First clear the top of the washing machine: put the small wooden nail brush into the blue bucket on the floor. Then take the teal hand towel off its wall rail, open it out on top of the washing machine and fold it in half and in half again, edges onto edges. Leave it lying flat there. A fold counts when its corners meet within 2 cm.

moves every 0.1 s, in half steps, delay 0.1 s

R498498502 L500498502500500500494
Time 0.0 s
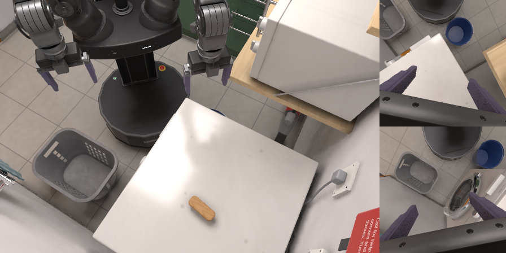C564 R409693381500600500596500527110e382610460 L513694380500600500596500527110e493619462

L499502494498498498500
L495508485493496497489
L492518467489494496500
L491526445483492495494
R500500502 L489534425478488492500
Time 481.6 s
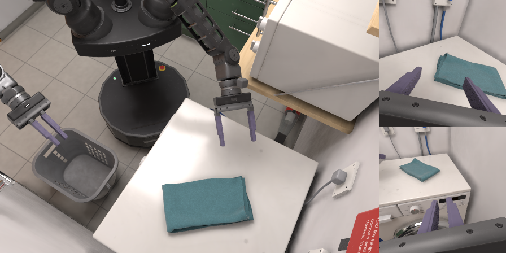C564 R403705336568547444444485419018e324642446 L539713338515548414402500483090e474631441

L508514440500504498464
L509518423500504498500e524552461
L510520415500504498475e529560458
L509522413500504498500e536566459
L512522417500504498491e538570463
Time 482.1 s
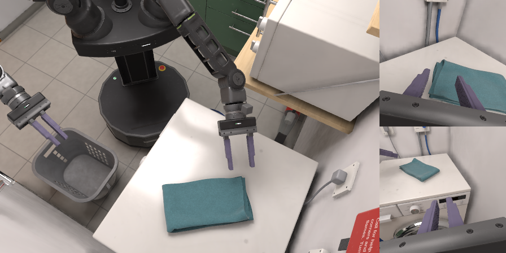C564 R403705336568547444444484419018e324642446 L541718318513549414401502486052e480642432

L509526423500504500500e539574469
L509528434e538576473
L508532442
L508532450498500498500
L505530459
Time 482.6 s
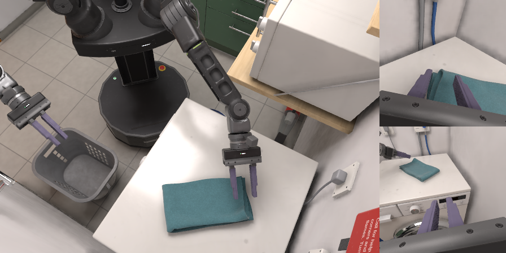C564 R403705336568547444444484419018e324642446 L544727298511549414401502489047e491663424

L504524465498500500497
L504516475
L504510485
L501504494
hold
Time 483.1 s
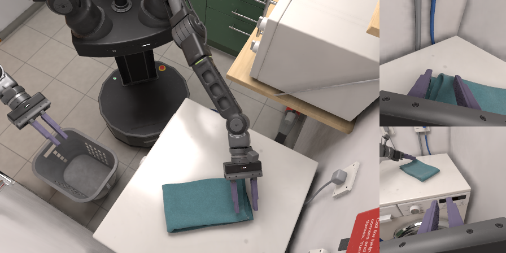C564 R403705336568547444444484419018e324642446 L545732290511549413401502489046e499679423

hold
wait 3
L499500504
L499502504
L501506504
L501510506
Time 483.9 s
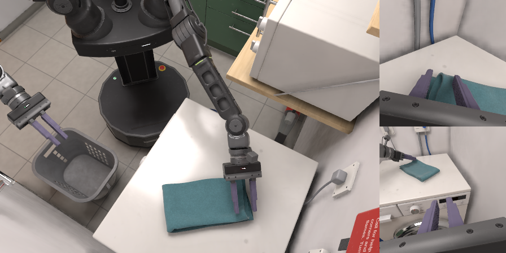C564 R403705336568547444444485419018e323642446 L544733290511548413401502489044e499680423

L499512504
L499512504500500498500
L499514504
L499510504
L501508504
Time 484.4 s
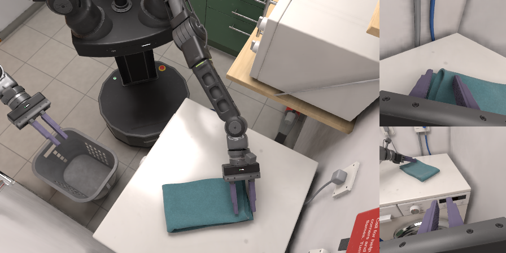C564 R403705336568547444444485419018e323642446 L544737290511548413401503489044e500682423

L501504504
hold
hold
hold
L501500504499502508500
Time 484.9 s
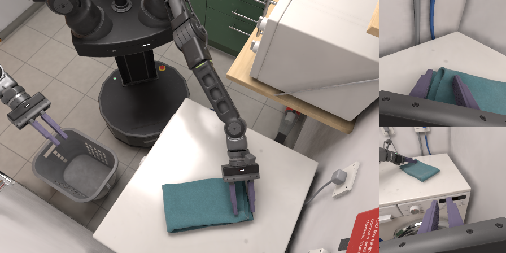C564 R403705336568547444444485419018e323642446 L544738290511548413401503489044e500683423

L501504504498502514495
L501504504498500513500
L494500503500500510489
L492500503
L494500503498500502490
